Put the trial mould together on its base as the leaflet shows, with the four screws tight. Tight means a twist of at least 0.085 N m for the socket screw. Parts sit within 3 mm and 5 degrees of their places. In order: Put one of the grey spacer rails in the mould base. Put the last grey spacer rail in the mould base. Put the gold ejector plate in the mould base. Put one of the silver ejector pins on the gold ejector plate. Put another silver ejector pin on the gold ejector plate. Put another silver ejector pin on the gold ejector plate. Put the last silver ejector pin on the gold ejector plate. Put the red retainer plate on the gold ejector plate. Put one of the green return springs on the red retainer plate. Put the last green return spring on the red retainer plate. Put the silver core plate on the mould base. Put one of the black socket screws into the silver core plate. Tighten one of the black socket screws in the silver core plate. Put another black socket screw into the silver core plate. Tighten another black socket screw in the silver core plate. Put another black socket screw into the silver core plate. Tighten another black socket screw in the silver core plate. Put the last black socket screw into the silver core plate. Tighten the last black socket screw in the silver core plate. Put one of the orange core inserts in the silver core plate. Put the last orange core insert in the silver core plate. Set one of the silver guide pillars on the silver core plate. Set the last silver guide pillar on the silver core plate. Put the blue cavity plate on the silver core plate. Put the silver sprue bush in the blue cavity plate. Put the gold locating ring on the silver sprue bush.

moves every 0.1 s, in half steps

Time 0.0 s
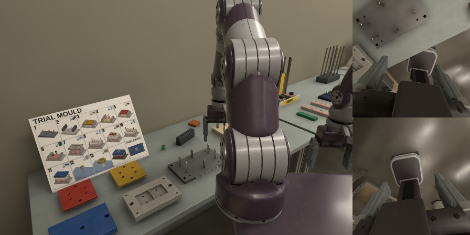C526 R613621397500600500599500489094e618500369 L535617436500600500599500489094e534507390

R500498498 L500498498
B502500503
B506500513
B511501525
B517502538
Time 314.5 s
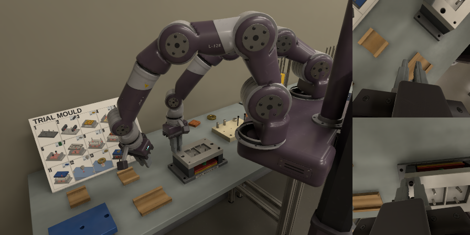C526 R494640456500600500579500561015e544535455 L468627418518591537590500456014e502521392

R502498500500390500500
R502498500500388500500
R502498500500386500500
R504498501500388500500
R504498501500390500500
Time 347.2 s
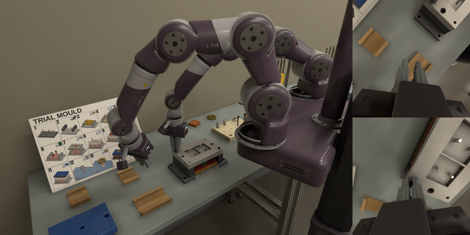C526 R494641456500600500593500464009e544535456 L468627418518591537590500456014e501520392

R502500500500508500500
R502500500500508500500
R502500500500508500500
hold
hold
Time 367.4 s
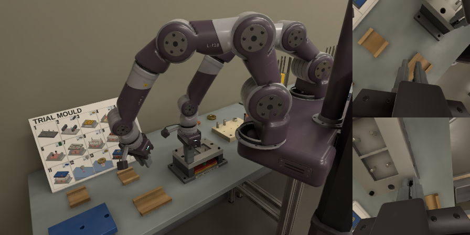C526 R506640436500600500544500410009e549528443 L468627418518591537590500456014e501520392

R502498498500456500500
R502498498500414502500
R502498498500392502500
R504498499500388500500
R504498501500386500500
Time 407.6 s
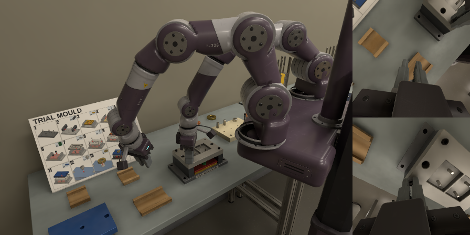C526 R507641436500600500524500597008e549529443 L468627418518591537590500456014e501520392

R502498500500518502500
R502498500500514500500
R502498500500510500500
R502498500500508500500
R502498500500508500500
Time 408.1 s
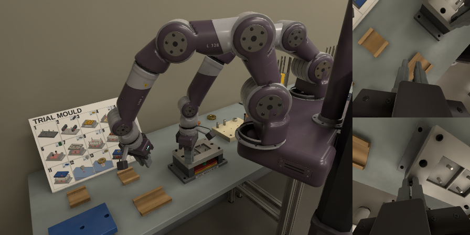C526 R507641436500600500534500594008e549529443 L468627418518591537590500456014e501520392

R502498500500508500500
hold
hold
R502498500500516502500
R502498500500532502500
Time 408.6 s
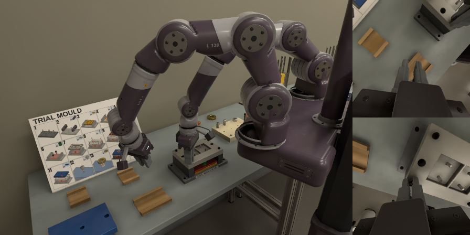C526 R506641436500600500543500590009e549529443 L468627418518591537590500456014e501520392

R502498500500530500500
R502498498500520500500
R502498500500512500500
R502498500500510500500
R502498500500510500500
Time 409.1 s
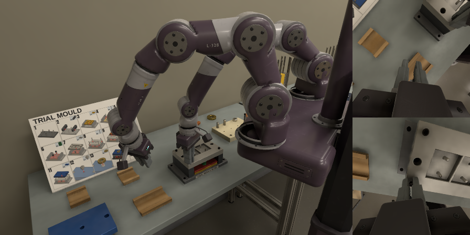C526 R506641436500600500557500582009e549529443 L468627418518591537590500456014e501520392

R502498500500508502500
R502498500500506502500
hold
hold
R502498498500518500500
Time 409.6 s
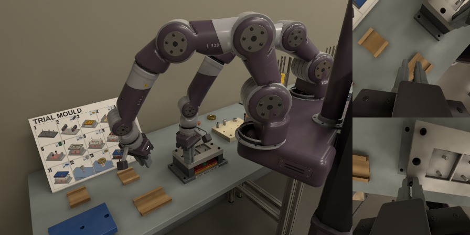C526 R506641436500600500559500581009e549529443 L468627418518591537590500456014e501520392

R502498498500532500500
R502498498500530500500
R502498498500520500500
R502498500500514500500
R502498500500510502500
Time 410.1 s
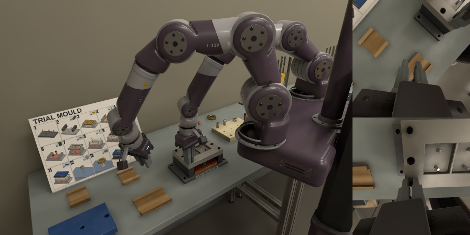C526 R506641436500600500575500566009e549529443 L468627418518591537590500456014e501520392

R502498500500508502500
R502498500500508500500
hold
hold
R502498500500518502500
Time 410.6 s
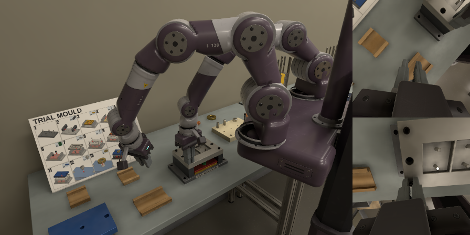C526 R506641436500600500579500562009e549529443 L468627418518591537590500456014e501520392

R502498500500532502500
R502498498500530500500
R502498498500520500500
R502498498500512500500
R502498500500508502500
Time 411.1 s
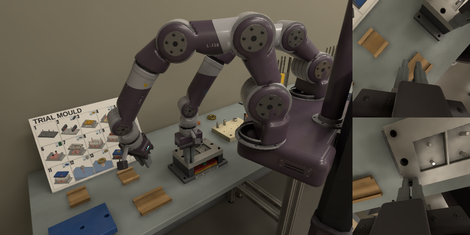C526 R506641436500600500590500544009e549529443 L468627418518591537590500456014e501520392

R502498500500508502500
R502498500500508500500
hold
hold
R502498498500518502500
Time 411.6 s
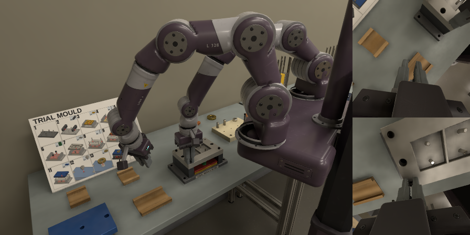C526 R506641436500600500592500539009e549529443 L468627418518591537590500456014e501520392

R502498498500532502500
R502498498498528500500
R502498498498520500500
R502500500500514500500
R502500500500510500500
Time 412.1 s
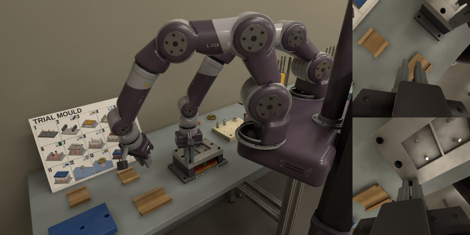C526 R506641436500600500598500520008e549529443 L468627418518591537590500456014e501520392

R502500500500508500500
R502500500500508502500
hold
hold
R502500500500502500515
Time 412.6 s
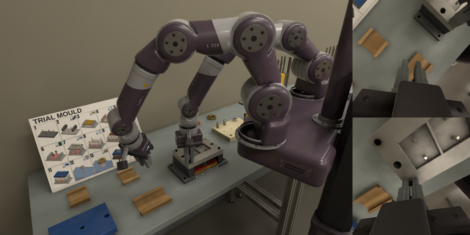C526 R506641436500600500599501516008e549529443 L468627418518591537590500456014e501520392

R502500500500502500506
hold
hold
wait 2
R502492500500498500500
R504484503500496500500
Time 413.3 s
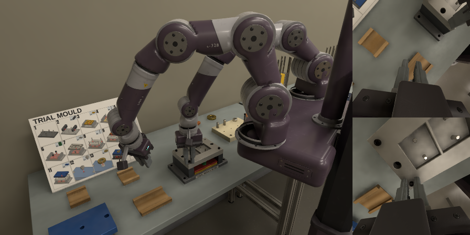C526 R506640436500600500599500516014e549528443 L468627418518591537590500456014e501520392

R508474510500492500500
R517468517500490500504
R531468534500486500500
R542470550500482500500
R554482562500480500500
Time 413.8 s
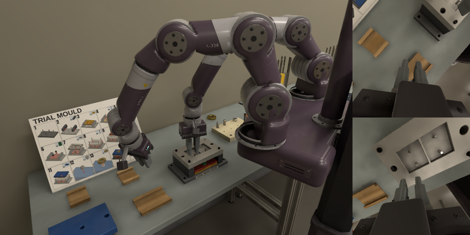C526 R511633443499600499596501526018e554520448 L468627418518591537590500456014e501520392

R565494570500478500500
R568498577502476498500
R567496579502476498500
R565498578500476498500
R566502577500476498500
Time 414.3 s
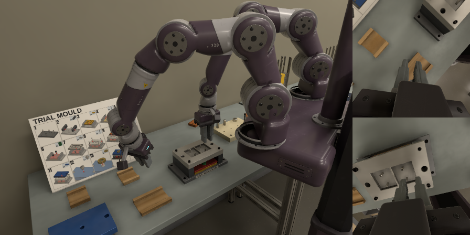C526 R528632462499600499589501546018e560513460 L468627418518591537590500456014e501520392

R566502577502476500500
R565502578502476500500
R563500580502476498500
R561498582502476498500
R565498582502476498500
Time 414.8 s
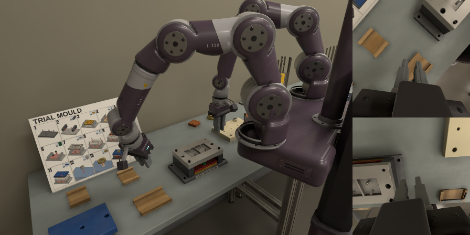C526 R544633483499600499576501564018e568510475 L468627418518591537590500456014e501520392

R567500581502476498500
R565500580502476498500
R565498580500476498500
R567496581500476498500
R567498581502476500500
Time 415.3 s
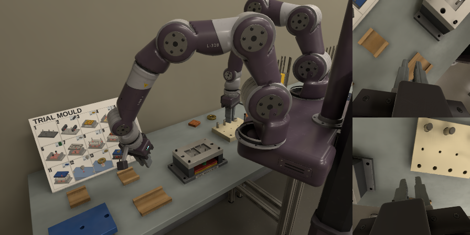C526 R561632504500600499560501580018e578509490 L468627418518591537590500456014e501520392

R565500578502476500500
R565502578502476498500
R565502578502476498500
R564502576502478498500
R559504569502480498500
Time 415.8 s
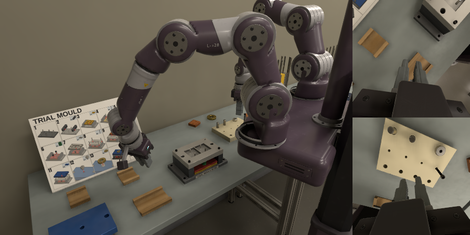C526 R577633524499600499542502591018e591511502 L468627418518591537590500456014e501520392

R552506564502480498500
R544512552502484498500
R534518538502488498500
R522514524502492498500
R513508517502494498500
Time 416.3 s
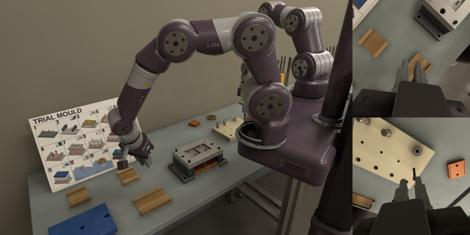C526 R587636536500600499530501595018e597515510 L468627418518591537590500456014e501520392

R507504507
hold
hold
hold
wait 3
R500498498
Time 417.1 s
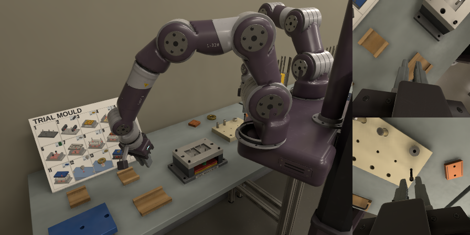C526 R588637537500600500529500596018e597516511 L468627418518591537590500456014e501520392

hold
hold
hold
R502508500
R504516501
R504518499
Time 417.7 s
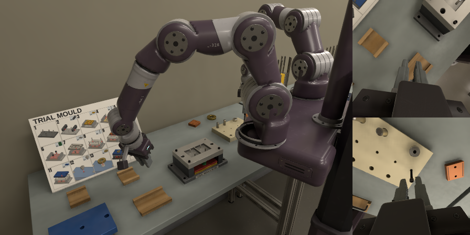C526 R587638537500600500529500596018e597517511 L468627418518591537590500456014e501520392

R502518498
R502512498500500502500
hold
hold
hold
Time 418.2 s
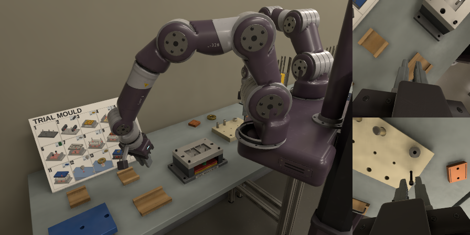C526 R588641537500600500529500596018e597519513 L468627418518591537590500456014e501520392

R500498500
R498498500500500500490
hold
hold
hold
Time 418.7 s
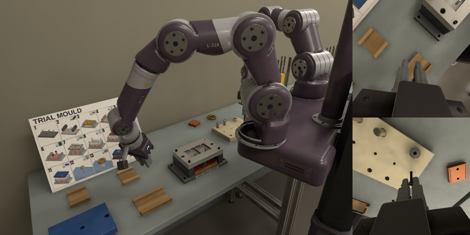C526 R587641538500600500529500596009e597519513 L468627418518591537590500456014e501520392

R502498498500500500497
hold
hold
R502494500
R502484498
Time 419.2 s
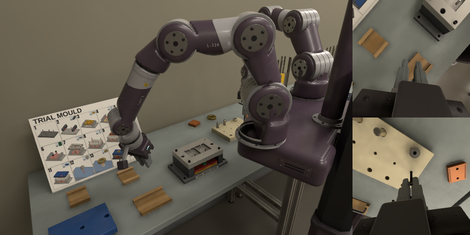C526 R587641538500600500529500596008e597519512 L468627418518591537590500456014e501520392

R502470498
R500456498
R499440496
R494428491
R482426476
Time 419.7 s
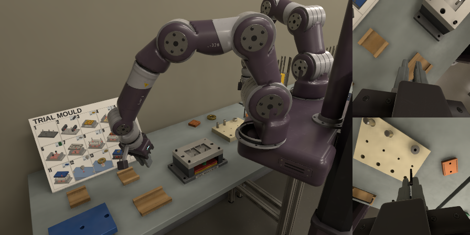C526 R586626536500600500529500596008e599509506 L468627418518591537590500456014e501520392

R468434462
R454454451
R445474444
R439490441
R438496436
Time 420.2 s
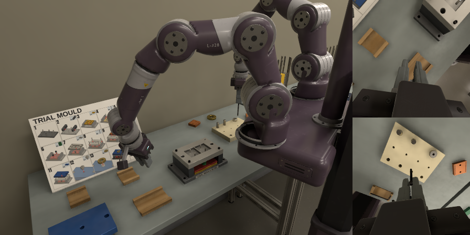C526 R573618523500600500529500596008e593501494 L468627418518591537590500456014e501520392

R438498434
R439498432
R438498434
R436498436
R436498438
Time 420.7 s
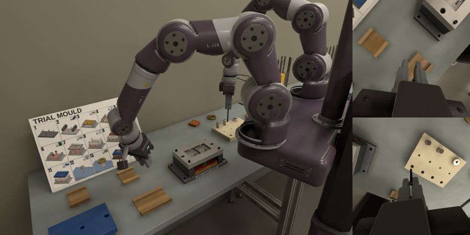C526 R556618506500600500529499596008e584500485 L468627418518591537590500456014e501520392

R436498438
R436496436
R438496436
R438498438
R440502439
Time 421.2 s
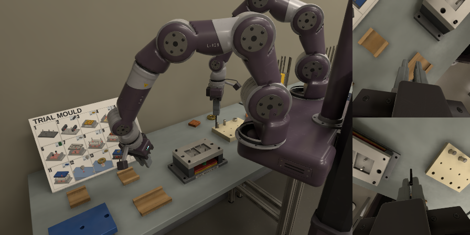C526 R541617492500600500529499596008e575501475 L468627418518591537590500456014e501520392

R441502441
R447504444
R458512452
R468520462
R480518474
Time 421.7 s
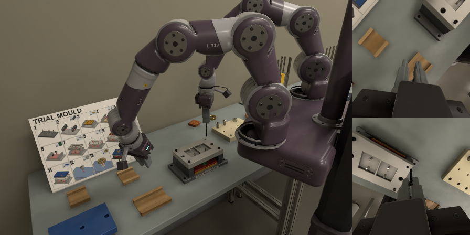C526 R527620478500600500529500596008e567505468 L468627418518591537590500456014e501520392

R489512484
hold
R500500498
hold
hold
R502502500
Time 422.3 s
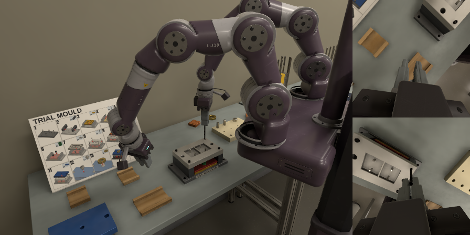C526 R526621477500600500529500596008e565507468 L468627418518591537590500456014e501520392

R502506500
R502506500
R502506500
R504506501
R504508501
